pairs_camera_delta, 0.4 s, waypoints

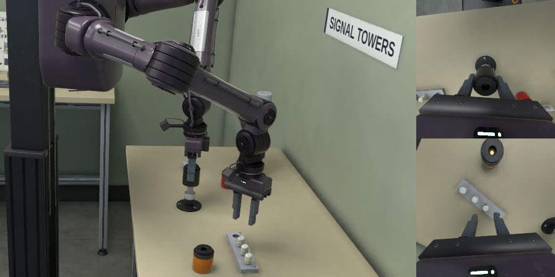R 93 201 1457, -8 93 35, -82 -26 52, 36. L -49 102 1670, -8 94 34, 1 -34 94, 49. Base. Camera 1538, 8 -94 -34

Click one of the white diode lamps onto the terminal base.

R: position x=+0 y=-1 z=+0 | L: position x=+0 y=+0 z=+0 rotation rx=+0.6 ry=-4.2 rz=-1.5 grip=+12 | base forward=+1 left=+1 turn_left=+0.0
